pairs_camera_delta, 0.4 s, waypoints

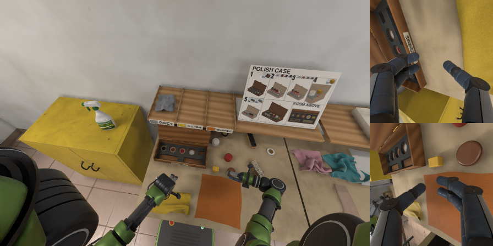R 266 306 869, -53 11 84, 76 51 41, 19, tips 0 -18 145, 12 17 146, -12 17 146. L -76 354 867, 20 8 98, -44 90 2, 42, tips 0 30 146, 12 -29 147, -12 -29 147. Base. Camera 1811, 0 -60 -80

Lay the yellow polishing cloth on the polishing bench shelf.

R: position x=+0 y=+0 z=+0 grip=+1 thumb thumb_x=+0 thumb_y=-1 thumb_z=+0 index index_x=+0 index_y=+0 index_z=+0 middle middle_x=+0 middle_y=+0 middle_z=+0 | L: position x=-9 y=+47 z=-13 rotation rx=-7.3 ry=-2.3 rz=+27.9 grip=+1 thumb thumb_x=+0 thumb_y=+1 thumb_z=+0 index index_x=+0 index_y=+0 index_z=+0 middle middle_x=+0 middle_y=-1 middle_z=+0 | base forward=+0 left=+0 turn_left=+0.0
